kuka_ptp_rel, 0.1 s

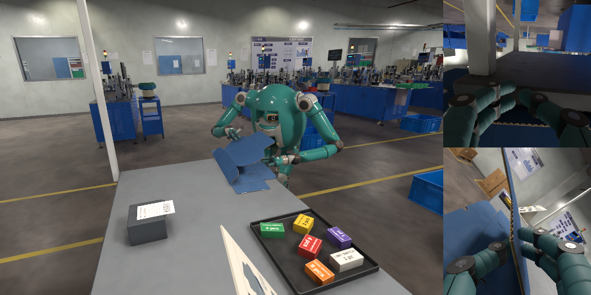R joints 43 40 -32 124 14 -22 60, 517 5 897, 66 76 0, 41 -36 84, 0, tips 0 -7 143, 12 8 146, -12 10 146. L joints 19 42 -23 113 -23 4 -34, 499 124 766, 76 -65 -1, 65 76 0, 4, tips 0 11 145, 12 -10 146, -12 -10 147. Torso joints 381. Base. Camera 1604 712 1304, -75 -58 -33, -60 80 -3

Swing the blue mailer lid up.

R: PTP_REL {A1 0.72, A2 0.69, A3 0.66, A4 0.04, A5 2.20, A6 -0.30, A7 1.40}
R: SET_thumb({thumb_x 0.0, thumb_y -3.1, thumb_z 1.1})
R: SET_index({index_x 0.0, index_y 2.7, index_z 0.0})
R: SET_middle({middle_x 0.0, middle_y 4.1, middle_z 1.1})
L: GRIP(4.0)
